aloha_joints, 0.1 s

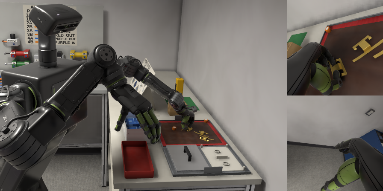R joints 92 42 -54 114 -110 109 -120, 461 -170 363, 0 0 -100, 100 0 0, 96, tips 15 -12 123, 21 106 124, 4 106 125, -13 107 122, -28 104 102. L joints 62 84 -93 78 47 -52 94, 384 686 7, 1 3 -100, -29 -96 -4, 6, tips 18 -31 106, 18 -60 108, 6 -43 74, -10 -40 65, -21 -39 59. Torso joints 468. Base. Camera 794 -917 754, -37 87 -33, 91 41 5
[1.085, 1.463, -1.630, 1.358, 0.815, -0.899, 1.640, 0.06, 0.018, -0.031, 0.106, 0.018, -0.060, 0.108, 0.006, -0.043, 0.074, -0.010, -0.040, 0.065, -0.021, -0.039, 0.059, 1.597, 0.733, -0.939, 1.993, -1.922, 1.907, -2.087, 1.00, 0.015, -0.012, 0.123, 0.021, 0.106, 0.124, 0.004, 0.106, 0.125, -0.013, 0.107, 0.122, -0.028, 0.104, 0.102, 0.468, 0.000, 0.000, 0.000]

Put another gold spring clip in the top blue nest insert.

[1.085, 1.462, -1.630, 1.357, 0.815, -0.899, 1.640, 0.02, 0.018, -0.033, 0.106, 0.018, -0.056, 0.107, 0.006, -0.043, 0.071, -0.010, -0.040, 0.063, -0.021, -0.039, 0.057, 1.598, 0.733, -0.939, 1.993, -1.922, 1.907, -2.087, 1.00, 0.015, -0.012, 0.123, 0.021, 0.106, 0.124, 0.004, 0.106, 0.125, -0.013, 0.107, 0.122, -0.028, 0.104, 0.102, 0.468, 0.000, 0.000, 0.000]
